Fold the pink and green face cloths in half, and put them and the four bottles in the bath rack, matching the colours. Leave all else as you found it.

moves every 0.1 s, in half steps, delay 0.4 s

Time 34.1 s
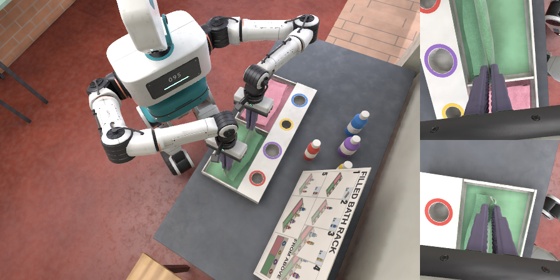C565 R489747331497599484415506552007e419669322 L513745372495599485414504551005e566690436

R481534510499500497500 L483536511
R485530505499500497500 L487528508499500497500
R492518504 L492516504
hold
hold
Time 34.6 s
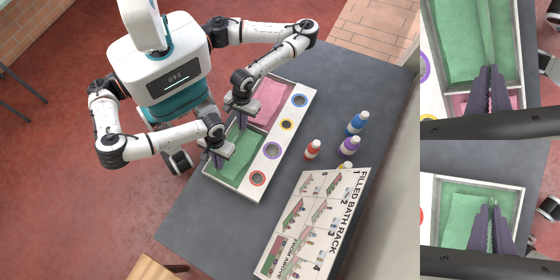C565 R481759335500598482415509551007e415671320 L506757376498598483414508551005e565695434

L500500500
R500502500500500500515 L500500500500500500517
L498500499
hold
R501500498 L498500499
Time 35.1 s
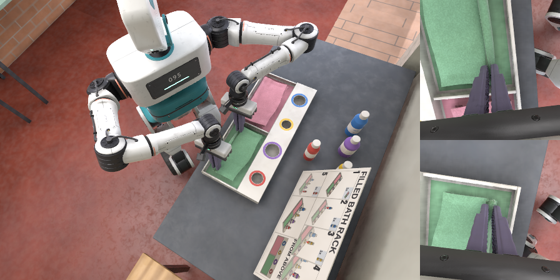C565 R480762336501598482415510551007e415672319 L505760377499598482414509551005e565696432

hold
hold
R498478499 L495472502
R496452501 L490440505
R494430504 L490412503
R494414504 L501400498
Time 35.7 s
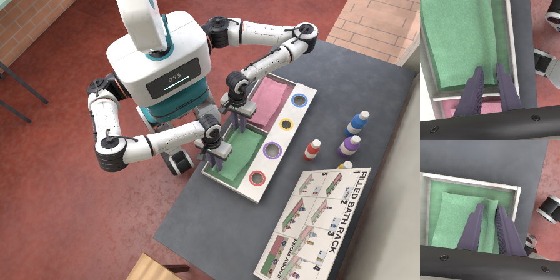C565 R480762336501598482415510551022e415672319 L504760377499598482414509551022e565696432

R476404496500500500500 L536404496505504498500e500454519
R454406486 L574418494510510495540e504468537
R426430474 L605448497511514493540
R406458465e398484489 L622476496512514491540
R395474461e386496492 L627490494514516490540
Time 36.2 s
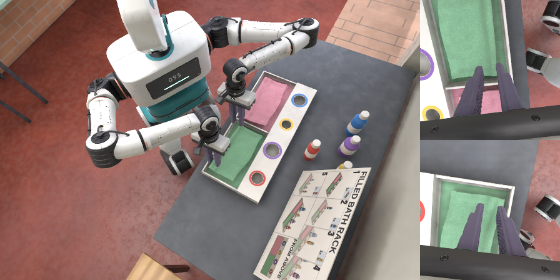C565 R478744336501598482415511551022e408663321 L504740377500598482415509551022e564685432

R389480459e381510496 L628492492514516490531
R385482459e378520504 L630494493512516489500
R386482462e380526511 L629496495512516489500e499492508
R388482463e385532519 L630496493513516488500e497484501
R391484461e393538528 L632494492513516488500e498486489
